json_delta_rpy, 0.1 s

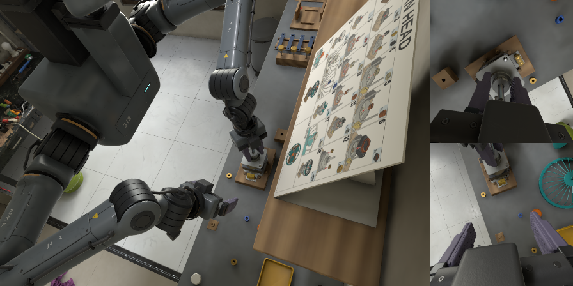R 412 -186 215, 9 49 -87, 98 -17 0, 94. L 448 1 119, 12 -11 -99, -67 -74 0, 35. Base. Camera 631 -364 907, -34 40 -85, 91 36 -20

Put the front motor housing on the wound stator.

{"left": {"grip": 0.42}}
